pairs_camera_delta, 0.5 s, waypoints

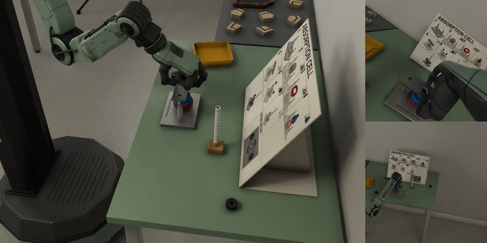R 1 -100 1268, 0 70 71, 99 10 -9, 20, tips 24 29 130, 23 82 130, 8 54 76, -14 51 67. Camera 851, -1 -76 -66

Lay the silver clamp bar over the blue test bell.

position x=+1 y=+3 z=+3 grip=-15 thumb thumb_x=+2 thumb_y=+22 thumb_z=-10 index index_x=+3 index_y=-21 index_z=-10 middle middle_x=+0 middle_y=-1 middle_z=+1 ring ring_x=+0 ring_y=+0 ring_z=+0
